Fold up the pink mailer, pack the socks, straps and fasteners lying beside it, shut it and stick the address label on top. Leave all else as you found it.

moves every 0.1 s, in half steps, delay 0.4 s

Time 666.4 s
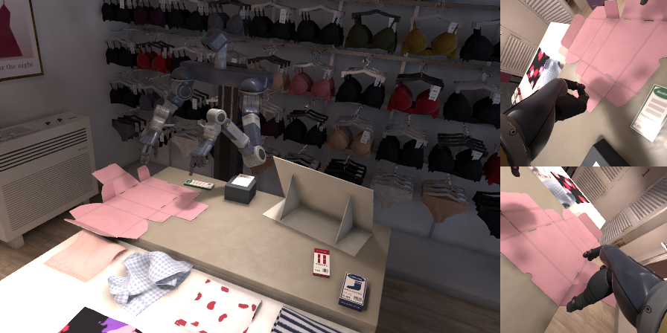C524 R393670635489599488480486403096t515488623i524605625m506606626r490540566l479539560e373669722 L461663603519598503569484571000t533421595i528394624m505459564r490463560l478462555e518662644

Rt510586454i502522481m498531483r493601522l481570531
Rt482562464i501511489m499521484l483576505
Rt482529483m500509491l488549487
Rt487509497i501501499m500501499r500508493l499516490
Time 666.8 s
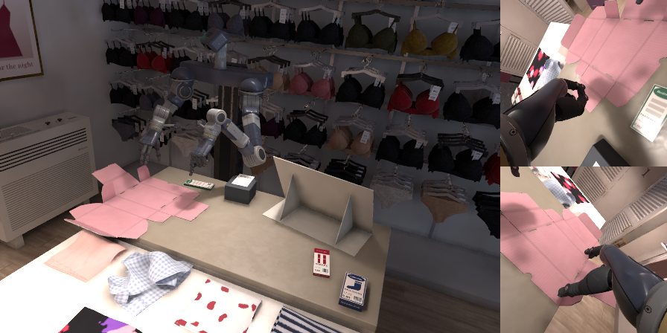C524 R393670635489599488480486403091t553513623i525619618m506618624r490539581l479538566e373669722 L461663603519598503569484571000t532422595i528394624m505460564r490463559l478462555e518662644

Rt494497506i502493506m500472518r501488508l501500500
Rt490489513i502483513m500415516r504435515l505469514
Rt484483515i502482513m501395474r507403482l513430500
Rt479483511i501482509m501427443r506420449l516427468
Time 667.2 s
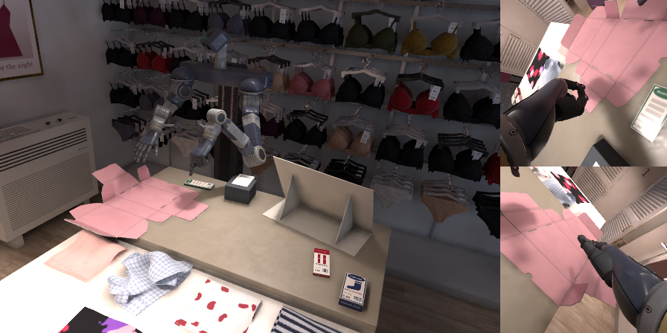C524 R393670635489599488480486403030t563600576i526638603m505652604r483638605l460615593e373669722 L461663603519598503569484571000t532422595i528394624m505460564r490463559l478462555e518662644

Rt484487507i501490504m501473452r504466446l508456452
Rt491495501i500494501m500497481l506490465
Rt497497500i500501498m500500493r500500492l503500490
Rt499499500i500498500m500501495r500501495l501501496
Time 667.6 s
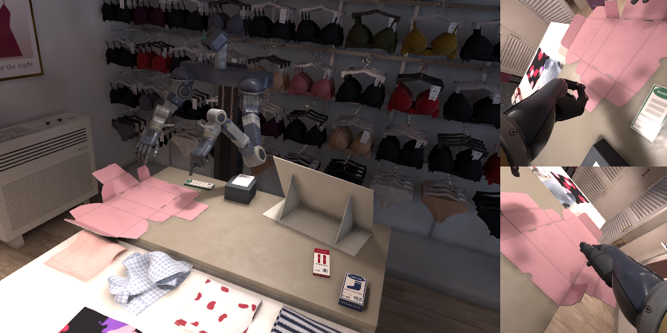C524 R393670635489599488480486403000t550590589i528620617m505566617r487570617l470581604e373669722 L461663603519598503569484571000t532422595i528394624m505460564r490463559l478462555e518662644

R505516497t500498500i500502499m500501496r500501496 L505510504499502496500
R511538493t500499500 L513528506498506491500
R517554493 L518548510498510487500
R521564492 L521560513496514484500
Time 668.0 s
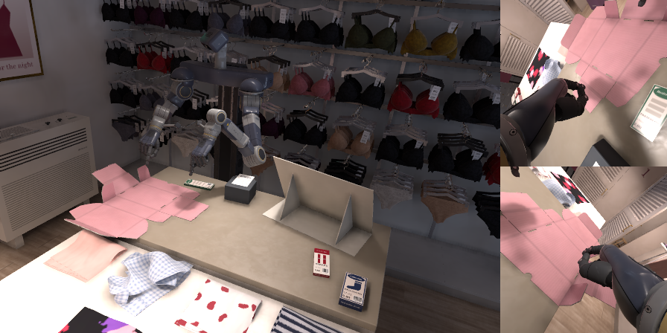C524 R393670635489599488480486403000t533580594i528608622m505540568r491536563l478537557e373669722 L461663603519598503569484571000t532422595i528394624m505460564r490463559l478462555e518662644

R519568491e528520523 L523566513495514482500
R517568491e525516522 L526566512495514482500
R515562492 L524558511496512484500
R514554496 L518544510498510487500
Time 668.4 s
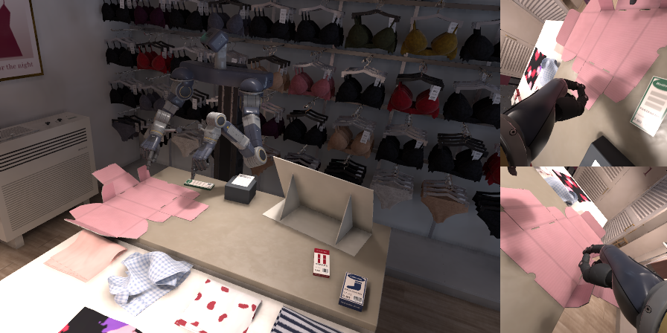C524 R395677634490599488480486403000t533578594i528610622m505541564r491537559l478537555e377672725 L463669603525597502570480568000t532422595i528394624m505460564r490463559l478462555e519664648

R511542499 L510524507498506493500
R506534502 L505508504499502498500
R503528505
R503524505
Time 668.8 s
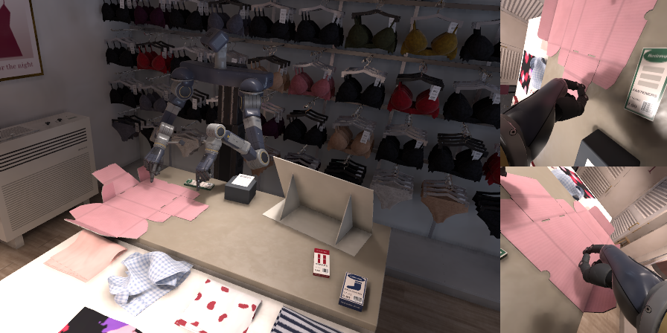C524 R399691632489599488480486403000t533578594i528610621m505541564r491537559l478537555e383676730 L468682605536593496574474562000t532422595i528394624m505460564r490463559l478462555e523670657

R501520504
Ri501497501
hold
Ri501495502
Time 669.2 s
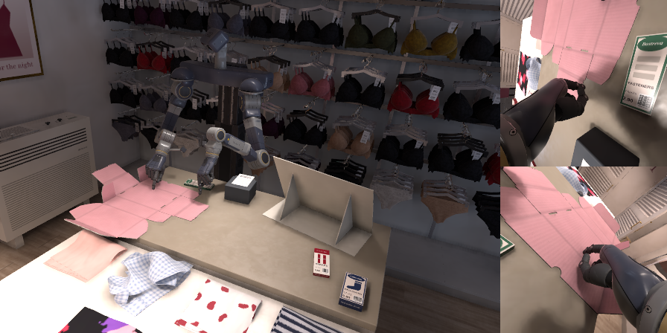C524 R400700631490599488480486403000t533578594i528610621m505541564r491537559l478537555e388679734 L470686606541591494575471560000t532422595i528394624m505460564r490463559l478462555e524672659

hold
Ri502495502
hold
Ri501494503 L501500498
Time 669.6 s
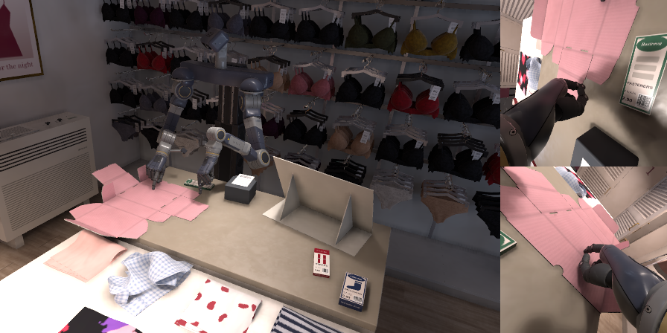C524 R401701632489598485480483403000t533578594i528613620m505541564r491537559l478537555e390679736 L470686606541591494575471560000t532422595i528394624m505460564r490463559l478462555e524672659

Ri501494503
Ri501493503
R501514502
Ri501494502
Ri501494502 L499504502
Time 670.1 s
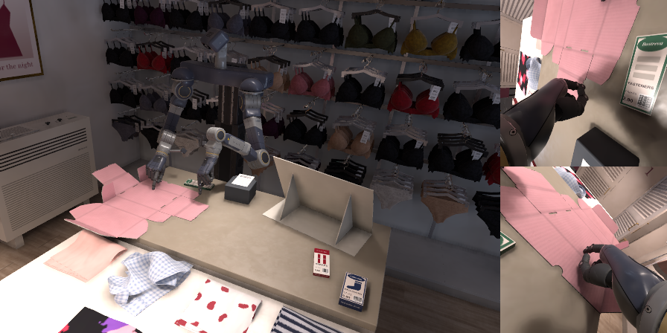C524 R400701631489598484480482404000t533578594i529612621m505541564r491537559l478537555e390680736 L470686606541591494575471560000t532422595i528394624m505460564r490463559l478462555e524672659

Ri501493502 L497520503
L495534503
Ri501492503 L494534505
L492524506
L490514505
L488510507504498501500i501496498
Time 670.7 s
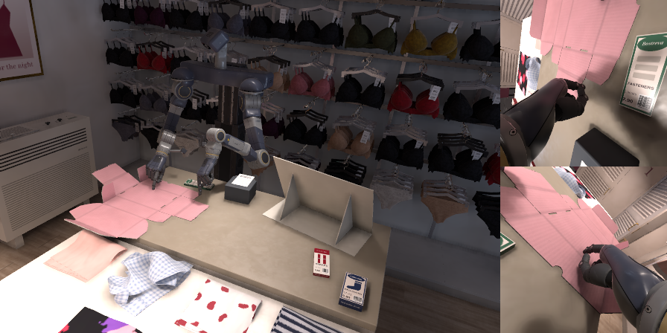C524 R401701631489598484480482404000t533578594i529611621m505541564r491537559l478537555e390680736 L470688606541591494575471560000t532422595i528394624m505460564r490463559l478462555e524672660

Ri501491503 L490512505516494509500i502494497
L493514502526492516500i504494496e503496490
Ri501490503 L496514501530492519500i504492495
L499516502532492520500i505493495
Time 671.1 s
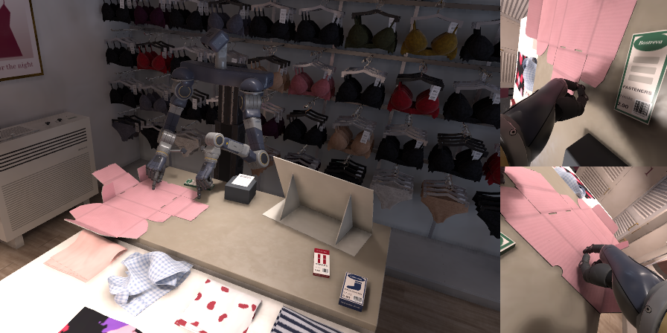C524 R401701631489598484480482404000t533578594i529612621m505541564r491537559l478537555e390679736 L468693607540591493575472560000t532422595i526396625m505460564r490463559l478462555e523674663

Ri501490503 L499514502532490520500i505494495
Ri501490503 L497512503532490518500i506493496
L496510505532492518500i506492496
Ri501490503 L494508506532492520500i507489496
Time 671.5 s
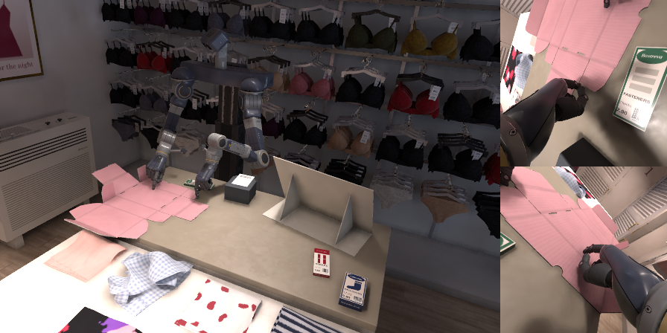C524 R401701631489598484480482404000t533578594i529611621m505541564r491537559l478537555e390679736 L467693607531595505574473561000t532422595i524395624m505460564r490463559l478462555e523674662

L494504506532492520500i507493498
L491500508532494520500i508489496
Ri502490504 L487496509528496519500i508494499
L487490509520498517500i509491497
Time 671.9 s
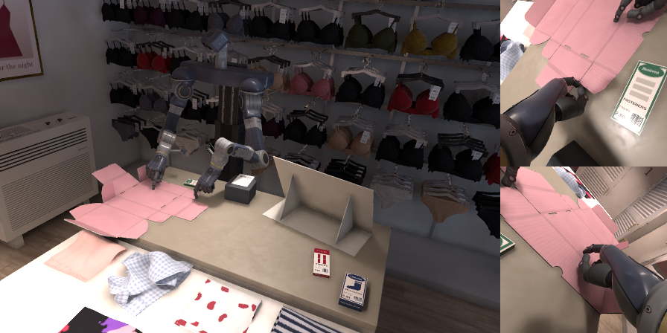C524 R401701631489598484480482404000t533578594i529611621m505541564r491537559l478537555e390680736 L467695608511595529574473562000t532422595i525393620m505460564r490463559l478462555e523673662

L487484509512500510500i508499500
L487482509i506502501
Ri502491503 Li504503501
hold
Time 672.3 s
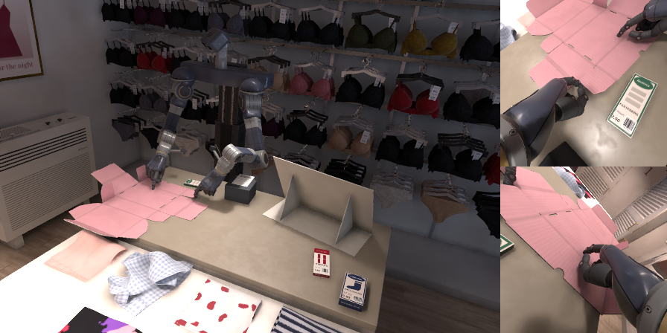C524 R400701631489598484480482404000t533578594i528610621m505541564r491537559l478537555e390680736 L466695609493587548573472562000t532422595i527388619m505460564r490463559l478462555e523673661

Ri502492502 Li501500500
Ri502492502 Li499499500
Ri502491502 Li499500500
L495496503i498501501
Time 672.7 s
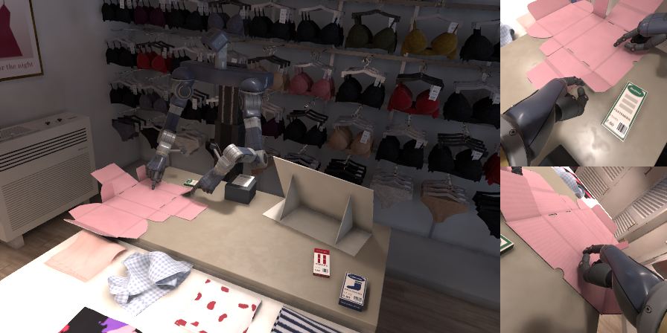C524 R400700631489598484480482404000t533578594i528610622m505541564r491537559l478537555e390680736 L464692610489585552574472561000t532422595i534387619m505460564r490463559l478462555e522673660

Ri502490503 L482488511499500498500i499502501
L471482518497500497500i499502501
L466482521495502496500i499502501
L465482519493504496500i498502501
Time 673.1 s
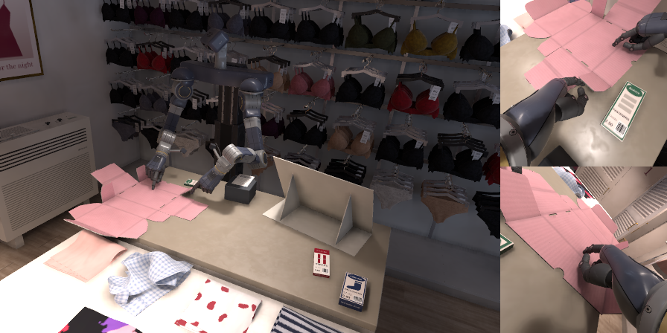C524 R400701631489598484480482404000t533578594i529610621m505541564r491537559l478537555e390680736 L464692610489584553574472560000t532422595i533387620m505460564r490463559l478462555e522673660

L464484516492506493500
L462488516488510490500e491488481
L460492515485514489500e491486476
L458500514483518488500
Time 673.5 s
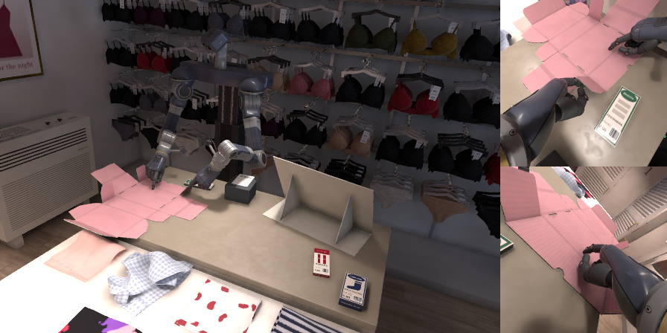C524 R400701631489598484480482404000t533578594i529610621m505541564r491537559l478537555e390680736 L458689613491586551574471561000t532422595i531390621m505460564r490463559l478462555e520673659

Ri502489504 L458508514481522486500i501498499
L460514513479522485500
L465520512481520488500i501497499
L473522513482518490500
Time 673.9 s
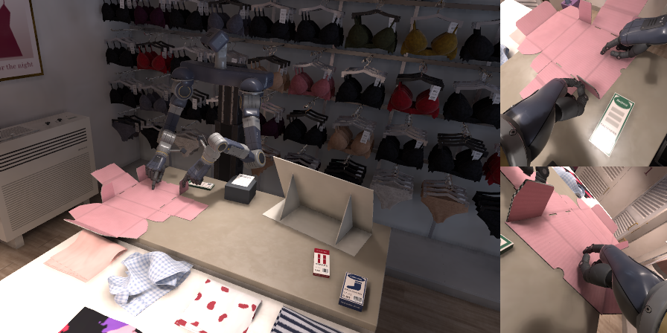C524 R400701631489598484480482404000t533578594i529610621m505541564r491537559l478537555e390679736 L451686616501590543576471558000t532422595i528392622m505460564r490463559l478462555e518670655

L480522511487512494500
L486518510493506496500
L494510506
L501502504i501498499
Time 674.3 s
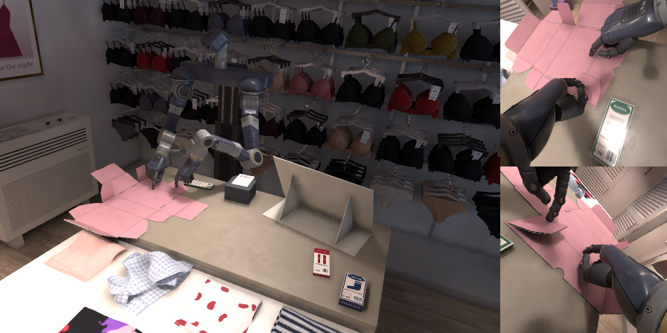C524 R400701631489598484480482404000t533578594i529610621m505541564r491537559l478537555e390680736 L442689618516594528582471550000t532422595i529391622m505460564r490463559l478462555e514668652

L509484498
L517460493501500498500i502498499
L529440488
R505510504 L537436482i501500500
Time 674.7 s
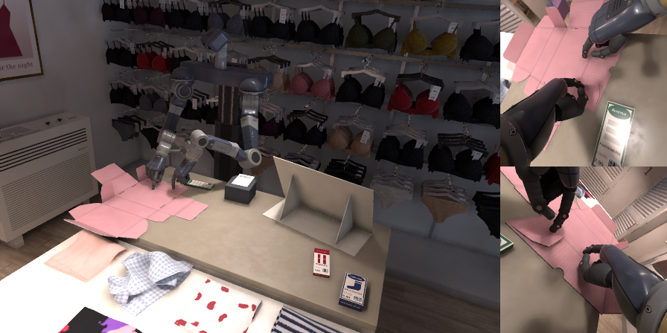C524 R400701631489598484479482404000t533578594i529610621m505541564r491537559l478537555e390679736 L439692619520596520584472547000t532422595i527391622m505460564r490463559l478462555e513669652

R503488503 L543438467499494498500i500501500
R496474493i501490503 L547446449495488496500i499501501
R483478468i499492502e447470446 L545464434491480495500e519470472
R474488448i499504498e447464440 L534488423485474495500
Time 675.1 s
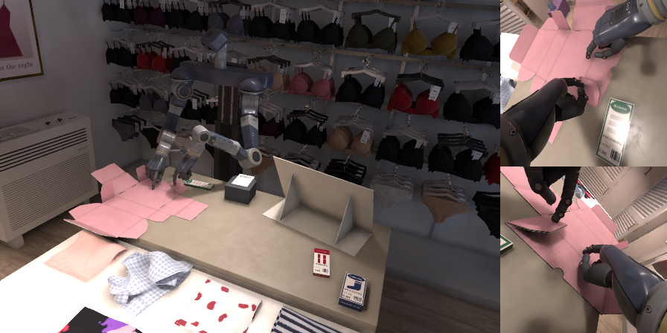C524 R400701631489598484480482404000t533578594i529610622m505541564r491537559l478537555e390680736 L443684618521596520583472547000t532422595i529389621m505460564r490463559l478462555e513667649

R470492441i499508497e457466441 L511518416473476498500i500501500
R468494440i499509497e469468445 L487542412463480504500
R468496440e474468448 L474552413459482504500
R470498441i500503499 L470556413459484504500
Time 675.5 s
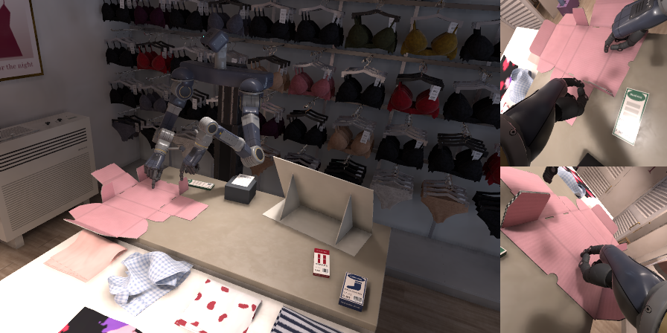C524 R399697628489599487480485403000t533578594i530600625m505541564r491537559l478537555e383676729 L452673607521596519578472556000t532422595i529389621m505460564r490463559l478462555e516661643

R471504450 L469556415459484504500
R476510463i500501500 L474554421463486505500
R486516483 L482546436469490505500
R497518497 L488534457476492503500
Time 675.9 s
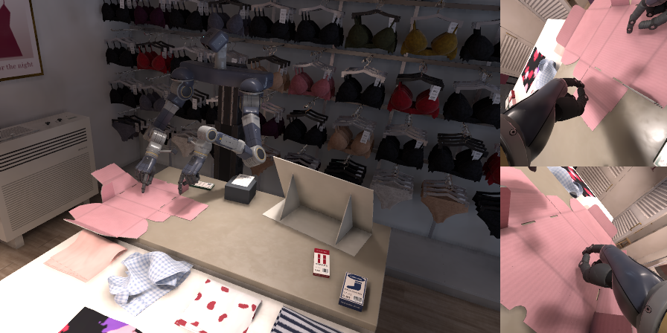C524 R392696614489599488480486403000t533578594i529608622m505541564r491537559l478537555e376669717 L452680587519598499567488573000t532422595i529390621m505460564r490463559l478462555e517662644

R501520502 L493516481
R501520502
hold
Ri500498501
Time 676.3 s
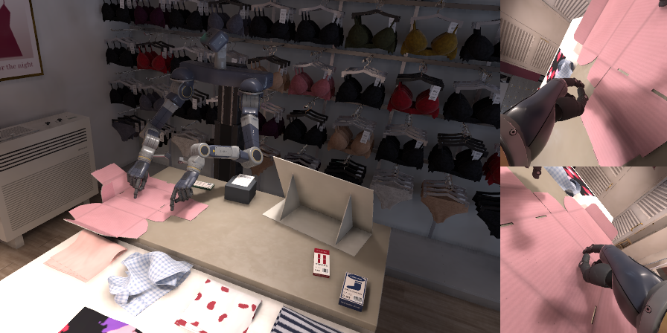C524 R387698605490599488480486403000t533578594i529610621m505541564r491537559l478537555e374665711 L447692568518596477559509580000t532422595i529390621m505460564r490463559l478462555e514664647

hold
Ri501497501
Ri501497501
Ri501496501
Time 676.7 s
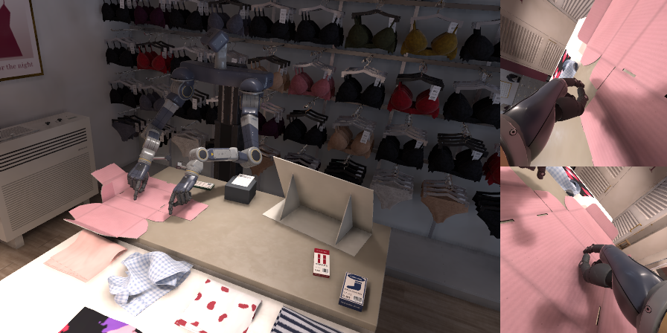C524 R387700605489598486480484403000t533578594i528612620m505541564r491537559l478537555e375667712 L446693566518594471558514580000t532422595i529390621m505460564r490463559l478462555e513665647

L500512500
Ri501496502 L498530501
L497534503
Ri501496502 L496526505
Ri501495502 L494516506
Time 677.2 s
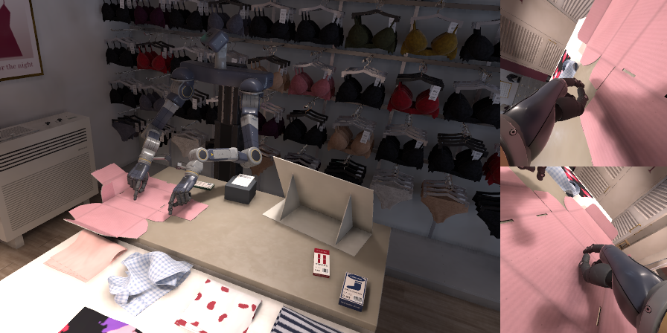C524 R387701605490598485480483403000t533578594i529611620m505541564r491537559l478537555e376667712 L446694566518594471558514580000t532422595i529390621m505460564r490463559l478462555e513665647

L488506507499500502500
Ri500495502 L490506505508502509500e503496497
L495506503517504520500e512496495
L500506500521506527500
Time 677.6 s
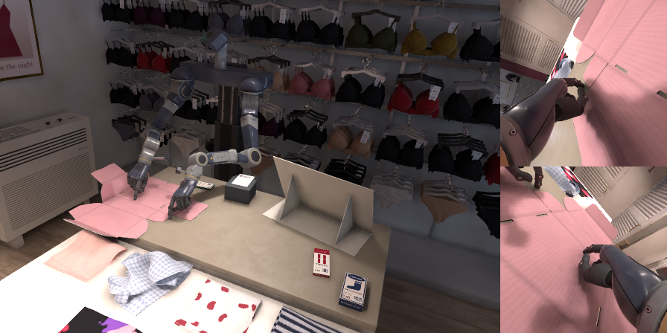C524 R387700605489598485480483403000t533578594i529611621m505541564r491537559l478537555e376667712 L445700566518594472558513580000t532422595i529390621m505460564r490463559l478462555e512666649

Ri500495502 L500506500522506530500i503501501
L498506501522506530500
Ri501494502 L498506501522506530500i504502500
R499514504 L495506503523508528500i505500500
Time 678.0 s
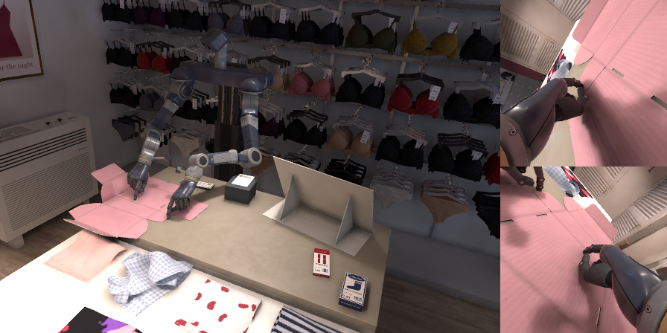C524 R387700605490598485480483403000t533578594i529611621m505541564r491537559l478537555e376667712 L443701567510597476557514581000t532422595i526389621m505460564r490463559l478462555e513666649

L495504503523508528500i505501500
L493502504522508530500
L491500503522508530500i506502500
Ri502495502 L490494505521510527500
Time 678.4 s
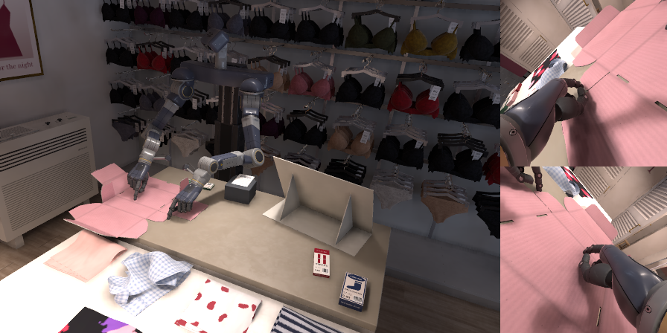C524 R387700605489598485480483403000t533578594i528610621m505541564r491537559l478537555e376667712 L443701567487599491556515581000t532422595i525390621m505460564r490463559l478462555e516667650

L489488509518510524500i507502500
L486484510512508516500i507502501
L482482511i508503501
L486486506i505502501
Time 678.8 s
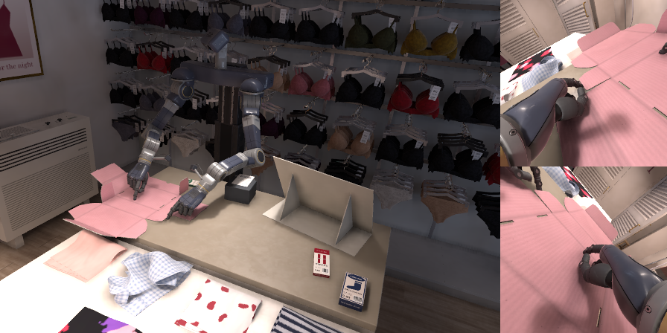C524 R387700605489598485480483404000t533578594i528610621m505541564r491537559l478537555e376667712 L442702567465593507556515582000t532422595i525390621m505460564r490463559l478462555e517666649

L493492504500502500500i503501500
Li503500500
Ri502494501 Li500499500
hold
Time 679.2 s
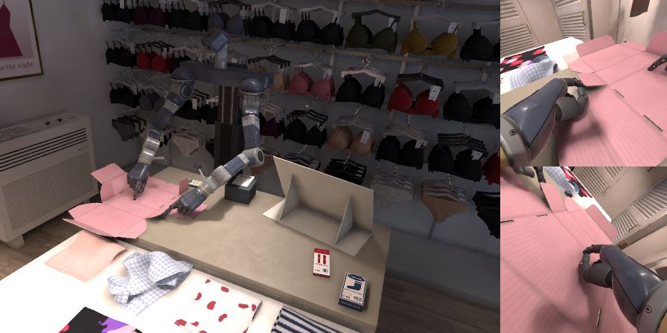C524 R387700605489598485480483404000t533578594i529610621m505541564r491537559l478537555e375667712 L440699568454587517557515581000t532422595i531391622m505460564r490463559l478462555e516665648

Li498499500
Ri501493502 L491494503498500499500i498498499
Ri502494502 L479486506497500497500i500498499e498492491
L471482512497500495500i499498499
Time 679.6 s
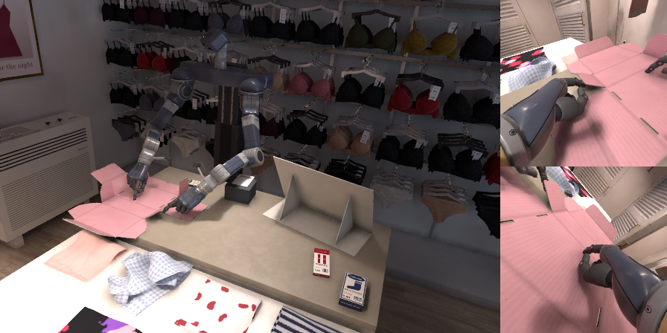C524 R387700605489598485480483404000t533578594i529611621m505541564r491537559l478537555e375667712 L439698568454587517557514581000t532422595i534391622m505460564r490463559l478462555e516665647

L469480513495500494500i499500499
Ri501494503 L465482519494500492500
L464484521493502489500i499500500
Ri501492503 L462490522490506486500i499501500
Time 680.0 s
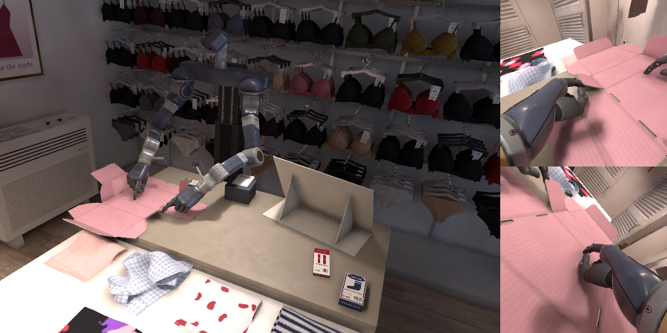C524 R386701605489598485480483404000t533578594i529611620m505541564r491537559l478537555e376667712 L437697569455588516558515580000t532422595i531390621m505460564r490463559l478462555e516664647

L461496519486508483500
L461504519484510483500
L461510517483512480500i501502501
L466518515483512480500
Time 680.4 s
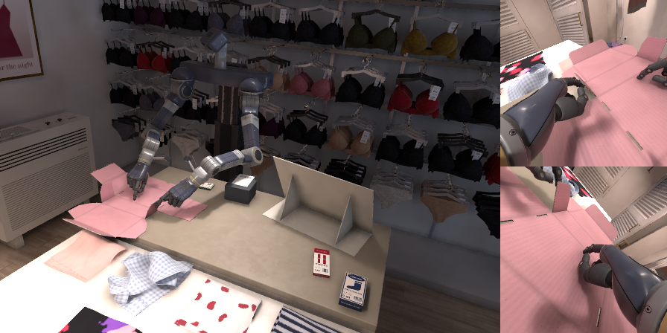C524 R387700605489598485480483404000t533578594i529611621m505541564r491537559l478537555e376667712 L430693572460591512559515580000t532422595i529390621m505460564r490463559l478462555e514664646

L471522512484510483500i501502501
Ri501492503 L476524511487506488500i501501501
L483522509490502491500i501500500
L491516508i501498500
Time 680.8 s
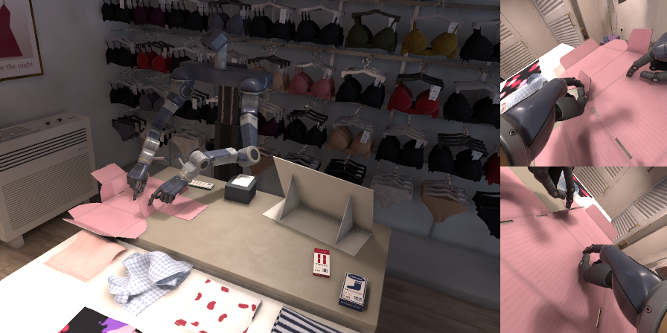C524 R387700605489598485480483404000t533578594i529610621m505541564r491537559l478537555e376667712 L422694576474596504566515574000t532422595i528391621m505460564r490463559l478462555e510662644

R505514506508498500500 Li501498500
L504492499i501498500
L512470493i502498499
L521452487i501497499e514482481
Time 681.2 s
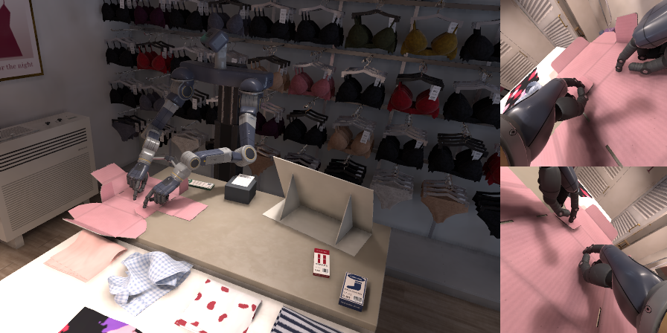C524 R387700605489598484480483404000t533578594i529610621m505541564r491537559l478537555e376667712 L416699578484599496571514569000t532422595i529392622m505460564r490463559l478462555e506662643

L527442485
R504498507 L539438483504502495500i499500500
R507476511 L549434482507502490500i499502500
R513470527i501492502 L557438484513506477500
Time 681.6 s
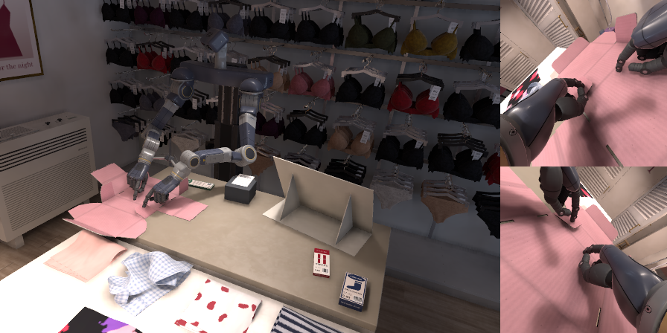C524 R387700605489598485480483403000t533578594i529610621m505541564r491537559l478537555e375667712 L417696577484599495571515569000t532422595i529390622m505460564r490463559l478462555e506661643

R520478550i500500499e500510527 L560446489522510463500i500501500
R523496561i499506498e506520542 L565454493523508459500
R522508557i499507498 L570466496519504460500
R517516539i499505499 L580498504500498471500
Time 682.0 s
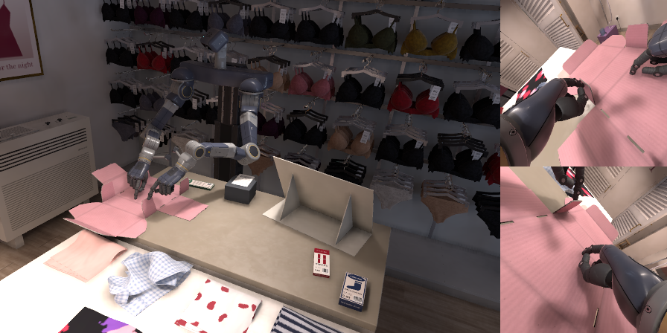C524 R387698606489599487480485403000t533578594i530605623m505541564r491537559l478537555e375666712 L426683573488599498572510569000t532422595i529389621m505460564r490463559l478462555e510656638

R509522517 L590530515481490486500
R505524506 L594550527470486495500e590574555
R501524502500502500500 L591552530465484498500e585576570
R499522504 L583550529467486498500
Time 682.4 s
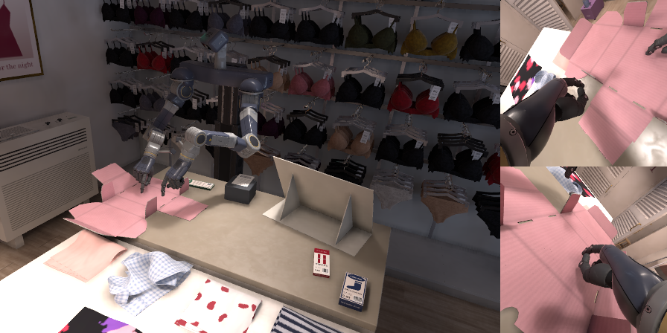C524 R391697617489599487481486403000t533578594i529608622m505541564r491537559l478537555e377671720 L441674572516598513574479564000t532422595i529390621m505460564r490463559l478462555e509641629

L575548523471488498500
Ri501497501 L562540517476488497500
R498516499i501496501 L548528513480490498500
Ri501495501 L531516509488496498500
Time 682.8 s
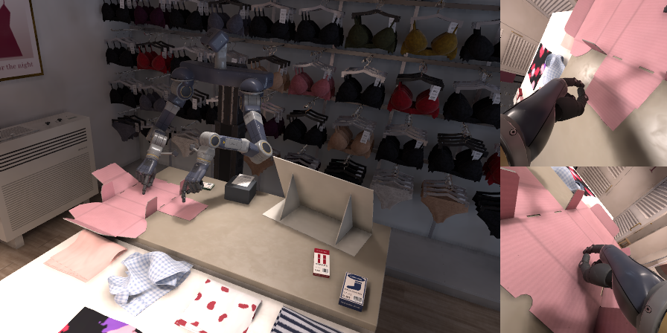C524 R393700619489598486480484403000t533578594i528611621m505541564r491537559l478537555e379673724 L461682576523597495566488574000t532422595i529390621m505460564r490463559l478462555e526655640

Ri500495502
Ri500496502
hold
Ri500495502
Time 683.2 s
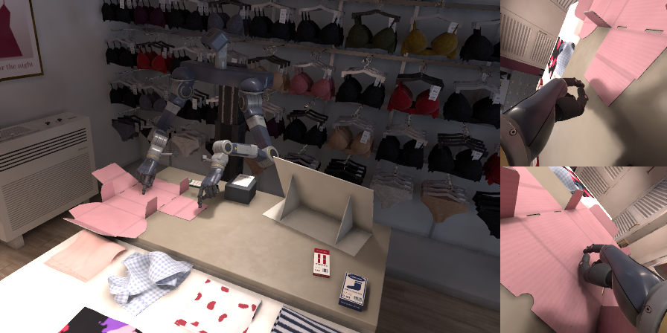C524 R393701619489598485480483404000t533578594i529612620m505541564r491537559l478537555e380674725 L474690579525595480560501580000t532422595i529390621m505460564r490463559l478462555e535668658

L499514502
Ri500494503 L501536502
L499540502
Ri500493503 L495530503
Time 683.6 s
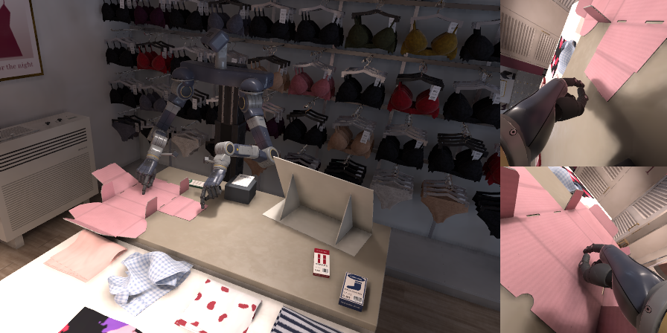C524 R393701619489598484480482404000t533578594i529612620m505541564r491537559l478537555e380674725 L477691580525594477559504581000t532422595i529390621m505460564r490463559l478462555e535669660

L490518505
L486510506
Ri500492503 L488508505508502507500
L493510504518502518500e510492495
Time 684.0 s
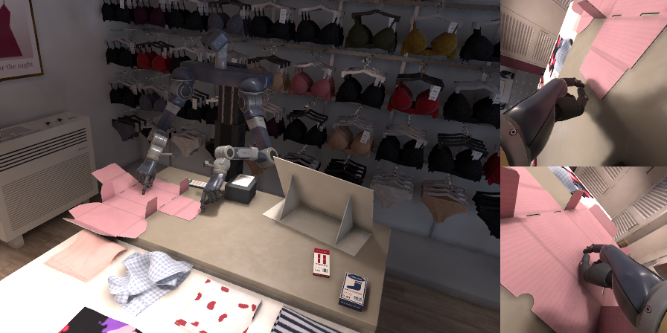C524 R393701619489598484480482404000t533578594i529612620m505541564r491537559l478537555e380674725 L477696580525594478559503581000t532422595i529390621m505460564r490463559l478462555e534671663

Ri500491503 L498510501523502526500i503502501
L499510502525504528500i504503501
Ri500491503 L498510501525504528500
Ri500491503 L496510501527504529500i504504502
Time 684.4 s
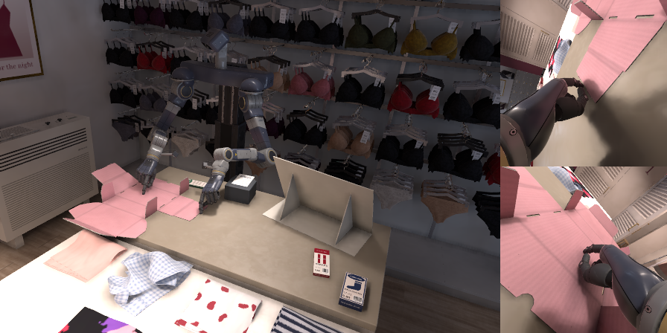C524 R393701619489598484480482404000t533578594i529612621m505541564r491537559l478537555e380674724 L475699581523595478559505581000t532422595i527388621m505460564r490463559l478462555e533671664

Ri500491503 L495510503527504529500i505504502
Ri500490503 L494510505525504528500
L492510506525504528500i506503501
L489506507525506527500
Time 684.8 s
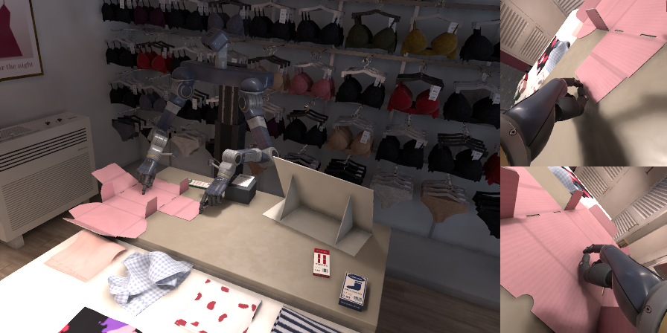C524 R393701619489598484480482404000t533578594i529611621m505541564r491537559l478537555e380673725 L474700581501600493558505581000t532422595i526388620m505460564r490463559l478462555e536670664

L488504507525508527500i507503501
Ri501490503 L488500507525508528500
L485490508518506522500i508503500
L485480508511504512500
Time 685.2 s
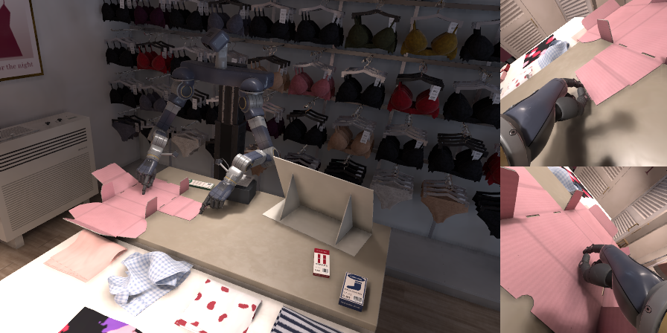C524 R393701619489598484480482404000t533578594i529611621m505541564r491537559l478537555e380673725 L474700581478597508557506582000t532422595i526389621m505460564r490463559l478462555e536670663

L491482508
hold
Ri501490504 Li503500500
Li502500500
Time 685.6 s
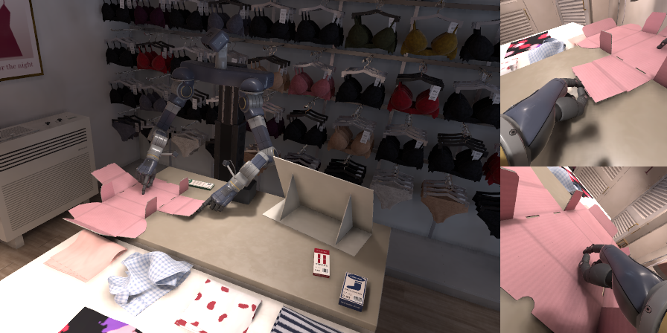C524 R392701619489598484480482404000t533578594i529610621m505541564r491537559l478537555e380674725 L472700582460588523558505581000t532422595i530392622m505460564r490463559l478462555e536669661

L494498505i502500500
L490486505499504498500i501500500e508494494
L487470509497502497500e511492493
Ri501491503 L481456513497502495500i500499500
L475446513496502493500
